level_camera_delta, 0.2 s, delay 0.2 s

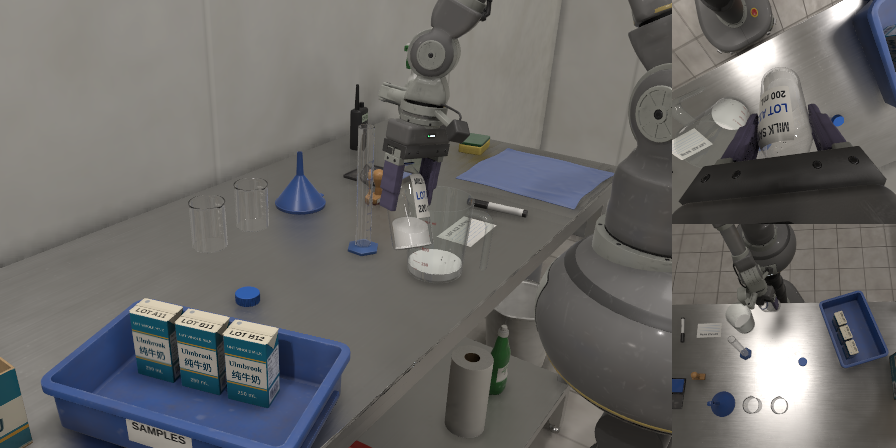R 114 397 946, -13 99 -7, -78 -15 -61, 66. Camera 594, 0 42 91, 100 -1 0

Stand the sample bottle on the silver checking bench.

R454517498524515501490
